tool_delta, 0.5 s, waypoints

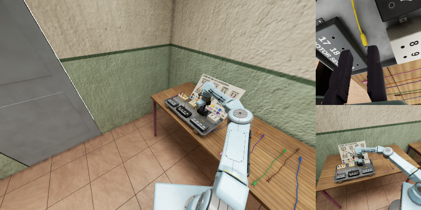R 389 602 667, 4 100 -8, 92 -1 39, 20. Base. Camera 742, 0 65 76, 100 0 0

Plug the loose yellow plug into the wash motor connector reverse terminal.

R477508541499484492500 B500500500
